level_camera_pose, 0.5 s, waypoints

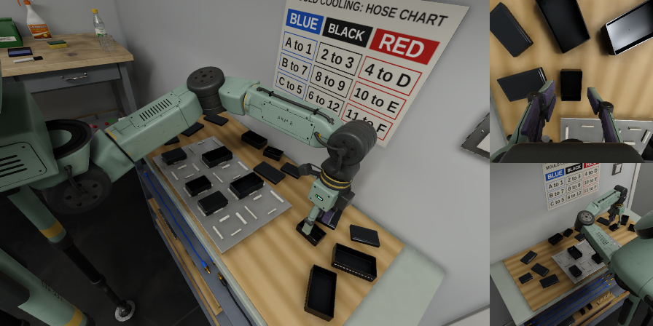R 215 474 339, 0 100 -1, -76 0 -65, 56. Base. Camera 1392, 5 65 76, 100 -7 0
R554618335500600499424500435056 B500500500

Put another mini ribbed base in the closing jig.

R554626335500600499424500435056
